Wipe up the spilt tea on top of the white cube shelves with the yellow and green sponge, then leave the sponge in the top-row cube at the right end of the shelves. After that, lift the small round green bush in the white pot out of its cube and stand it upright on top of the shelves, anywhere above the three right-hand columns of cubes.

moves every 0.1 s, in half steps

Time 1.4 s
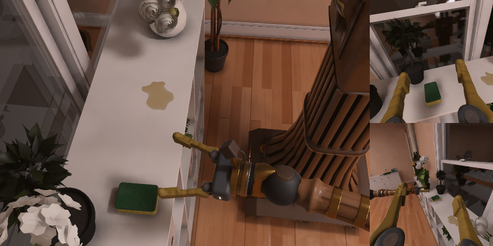C558 R529594434447507416422536552100e591587550 L481657330403510523522489597100e609639291

L487528463501458477500
L487534467500462471500
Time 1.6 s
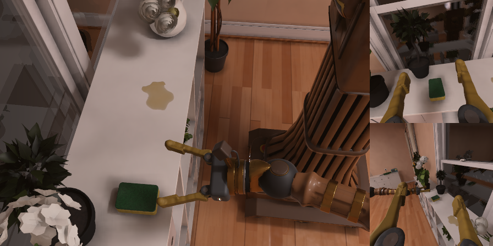C558 R529594434447507416422536552100e591587550 L479660327402517512510488599100e605634290

L489542474497468468500
L489550481495476462500
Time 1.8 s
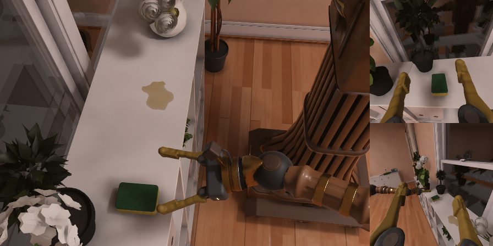C558 R529594434447507416422536552100e591587550 L477664325404527502499488599100e601631290

L492558488493484459500
L495560496492494457500e392406531
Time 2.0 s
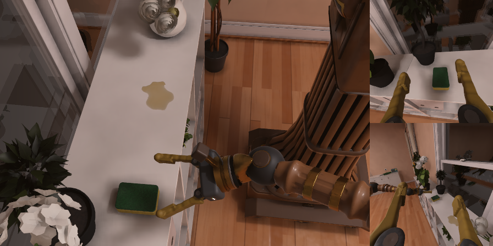C558 R529594434447507416422536552100e591587550 L476670324408538498494491599100e596626291

L498558504489502456500e389394540
L500552507490508461500e388394548
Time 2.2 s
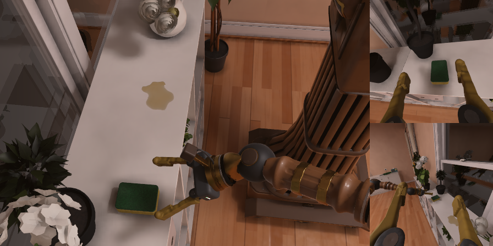C558 R529594434447507416422536552100e591587550 L474676325413550498494494600100e590620292

L502546511491512465500
L504540512491512470500
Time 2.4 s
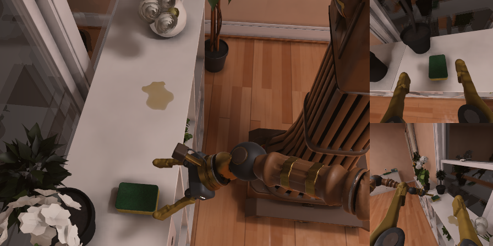C558 R529594434447507416422536552100e591587550 L474680327419558500498497600100e584613295

L506534513493512476500
L506520508494508485500
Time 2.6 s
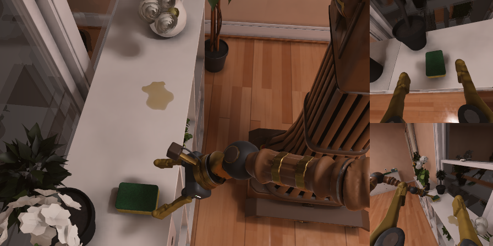C558 R529594434447507416422536552100e590587550 L474683328423564501501500600100e579607298

hold
L506500498499502496500
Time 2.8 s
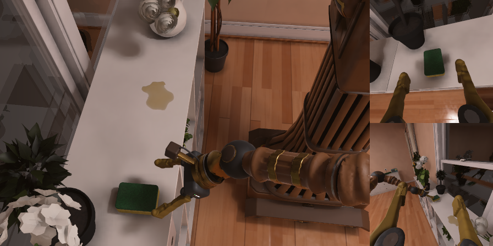C558 R529594434447507416422536552100e591587550 L474684329424565501502500600100e577605300

L507496495
hold
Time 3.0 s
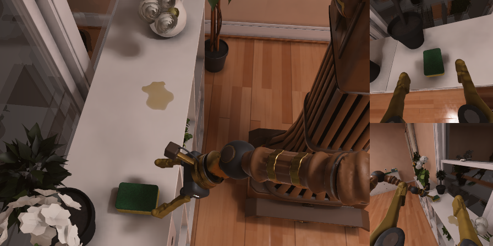C558 R529594434447507416422536552100e591587550 L474684329425566502502500600100e576605300

hold
hold
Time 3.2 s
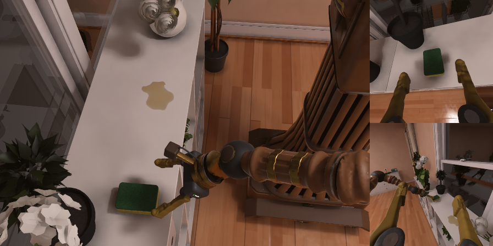C558 R529594434447507416422536552100e591587550 L474684329425566502503500600100e576604300

hold
L507496493
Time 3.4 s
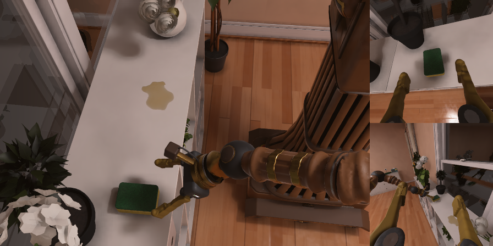C558 R529594434447507416422536552100e591587550 L474684329425566502503500600100e576604300

L509494492
L510492490
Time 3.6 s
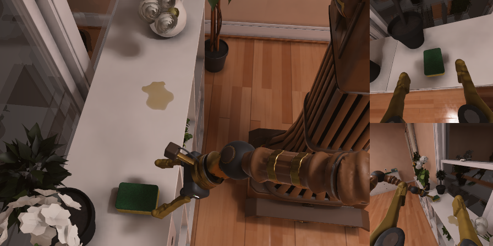C558 R529594434447507416422536552100e591587550 L474684328425566502503500600100e576604300

hold
hold
